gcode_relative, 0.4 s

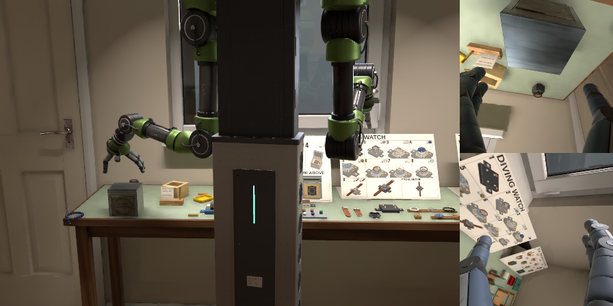R 563 -314 411, 91 -18 -36, 35 -7 93, 126, tips 0 -75 146, 12 74 147, -12 74 147. L 248 639 181, 44 9 -90, -28 96 -4, 126, tips 0 76 143, 12 -77 144, -12 -76 144. Base. Camera -1446 -292 656, 94 27 -21, 27 -96 -2

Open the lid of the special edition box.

T1 G91 G1 X-0.4 Y-0.6 Z0.0
T2 G91 G1 X-57.8 Y-14.9 Z-14.1 A1.9 B-8.7 C0.4 S126.1
T2 M100 (thumb) 0.0 1.2 -0.7
T2 M100 (middle) 0.0 -1.2 -0.8
